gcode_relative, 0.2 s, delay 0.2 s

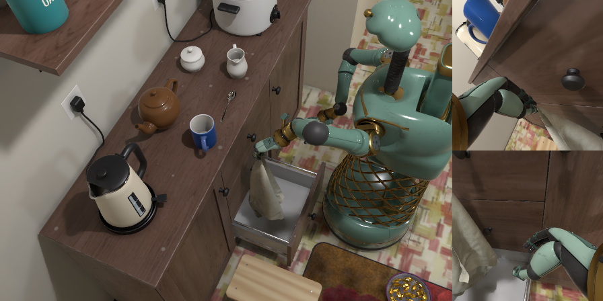R 336 19 472, 12 70 -71, 98 -17 0, 40, tips 13 13 105, 18 66 105, 3 66 105. L 409 268 662, 25 10 -96, -66 -71 -24, 0, tips 13 -34 105, 18 -43 106, 4 -38 105. Camera 16 1059 2068, 30 -46 -84, -90 -42 -10

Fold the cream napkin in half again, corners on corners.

T1 G91 G1 X-0.5 Y-0.3 Z0.0 A0.0 B0.0 C0.0 S40.2
T2 G91 G1 X-6.4 Y-16.4 Z15.1 A-1.7 B-0.8 C4.9 S0.4
